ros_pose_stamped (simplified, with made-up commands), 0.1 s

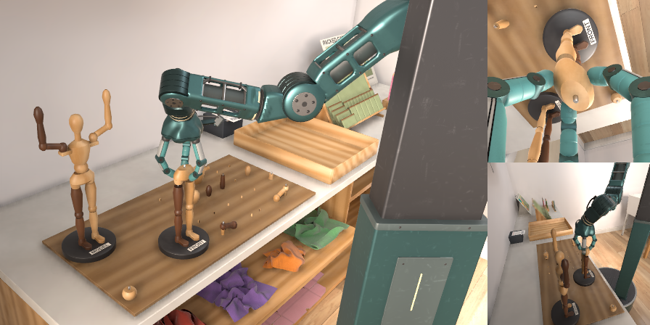R 110 498 225, 0 0 -100, -99 14 0, 35, tips 0 -25 151, 26 15 152, -20 11 150. Base. Camera -921 451 785, 88 -9 -46, -7 -100 6
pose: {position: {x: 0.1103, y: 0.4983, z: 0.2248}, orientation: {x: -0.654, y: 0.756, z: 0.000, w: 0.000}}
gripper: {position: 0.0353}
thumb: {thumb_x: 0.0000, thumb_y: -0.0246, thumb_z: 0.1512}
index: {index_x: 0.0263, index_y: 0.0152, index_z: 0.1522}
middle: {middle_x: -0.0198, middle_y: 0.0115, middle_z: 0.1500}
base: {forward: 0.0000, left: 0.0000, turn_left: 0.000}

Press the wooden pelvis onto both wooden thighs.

pose: {position: {x: 0.1093, y: 0.4986, z: 0.2347}, orientation: {x: -0.655, y: 0.756, z: 0.000, w: 0.000}}
gripper: {position: 0.0207}
thumb: {thumb_x: 0.0000, thumb_y: -0.0111, thumb_z: 0.1455}
index: {index_x: 0.0043, index_y: 0.0022, index_z: 0.1412}
middle: {middle_x: -0.0060, middle_y: 0.0041, middle_z: 0.1433}
